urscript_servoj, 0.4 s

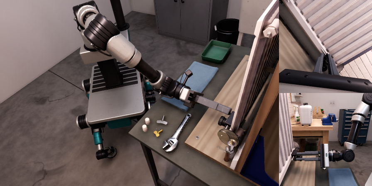R joints -15 74 31 99 -20 -71 107, 566 492 861, 70 71 1, 48 -47 74, 18. Torso joints 155. Camera 999 234 1483, -70 -6 -71, 10 98 -18
servoj([-0.2538, 1.2926, 0.5392, 1.7313, -0.3487, -1.2417, 1.8760])
rq_move(219)
set_torso([0.155])

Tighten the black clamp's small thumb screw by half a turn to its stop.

servoj([-0.4282, 1.2192, 0.3315, 1.7296, -0.2406, -1.2896, 1.3723])
